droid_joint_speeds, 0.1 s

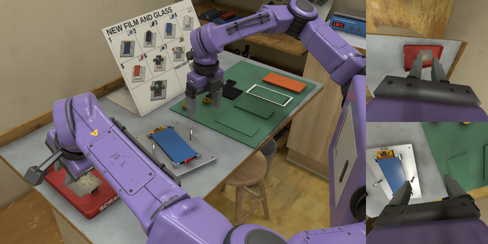R joints 120 43 73 102 -34 -108 -55, 488 -159 98, 1 0 -100, -57 -82 -1, 83. L joints 118 43 71 77 -53 -78 -60, 672 236 159, 46 -20 -86, 79 -34 50, 26. Torso joints 679. Base. Camera 287 637 654, 25 -76 -59, -95 -31 0

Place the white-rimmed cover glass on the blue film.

[0.00, 0.85, 0.04, 0.62, -0.10, -0.27, -0.19, 0.11, -0.01, 0.02, -0.01, 0.04, -0.04, 0.04, 0.01, 0.72, 0.017, 0.000, 0.000, 0.00]
